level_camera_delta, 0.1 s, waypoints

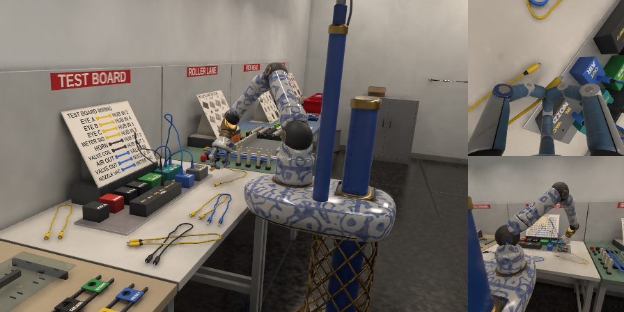R -63 522 1798, -27 88 -38, -96 -23 14, 2, tips 0 -9 132, 7 4 127, -7 8 133. Base. Camera 597, 1 25 97, 100 -5 0

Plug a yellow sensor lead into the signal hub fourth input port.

R507458477514500491498t500509494i496497497m512489488 B500500500
